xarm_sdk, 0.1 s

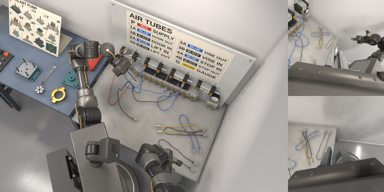R 408 -118 280, 43 -21 -88, -43 -90 0, 28. L 339 334 446, 45 -70 -56, -56 -71 43, 12. Base. Camera 110 -330 1692, 18 40 -90, 94 -32 5
right.set_servo_cartesian([407.6, -118.0, 279.6, 180.0, -28.4, -25.7])
right.set_gripper_position(216)
left.set_servo_cartesian([338.8, 333.9, 445.9, 142.1, -45.0, -9.5])
left.set_gripper_position(96)
base.move(0.0, 0.0, 0.0)

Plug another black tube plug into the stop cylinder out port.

right.set_servo_cartesian([407.6, -118.2, 279.5, 180.0, -28.4, -25.7])
left.set_gripper_position(0)
